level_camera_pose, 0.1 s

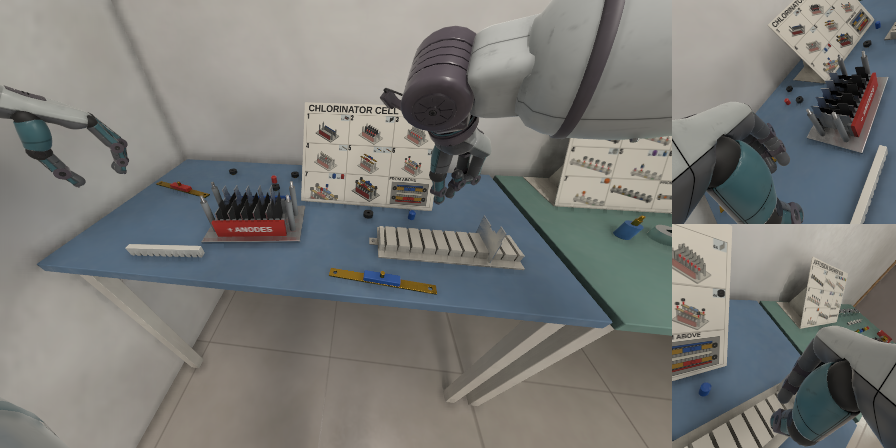R 234 259 404, 6 100 6, 89 -8 45, 2, tips 22 42 153, 24 74 155, 9 55 93. L -506 223 434, 0 100 0, -60 0 -80, 50, tips 22 -23 153, 30 -93 154, 6 -93 154. Camera 429, 0 65 76, 100 0 0
R558565351506600506589492545002t500500500i500500500m500500500 L374556358500600500440500420050t500500500i500500500m500500500

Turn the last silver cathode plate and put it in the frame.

R565565349507600503595492530002m500500499 L374556359500600500440500420050i500501500
